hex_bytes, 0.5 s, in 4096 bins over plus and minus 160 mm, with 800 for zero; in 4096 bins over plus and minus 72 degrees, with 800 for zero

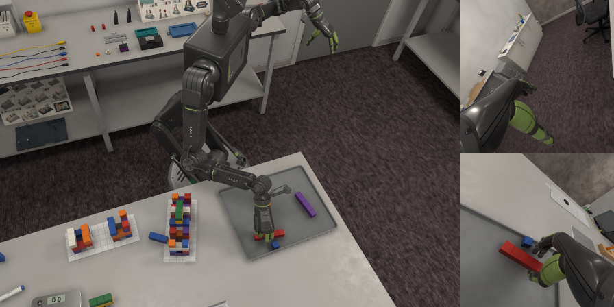R 222 1426 654, 0 100 0, 18 0 -98, 34, tips 15 22 124, 24 71 125, 6 71 125, -10 40 66, -21 39 60. L 473 1103 1420, 0 100 0, -91 0 42, 96, tips 15 12 123, 21 -106 124, 4 -106 125, -13 -107 122, -28 -104 102. Base. Camera 1469, 5 81 59, 100 -6 0

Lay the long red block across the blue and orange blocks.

7F98018EA7FB805800A68800800800800800800800800800800800800800800800800800800800800800000800800800800800800800800800800800800800800800800800800
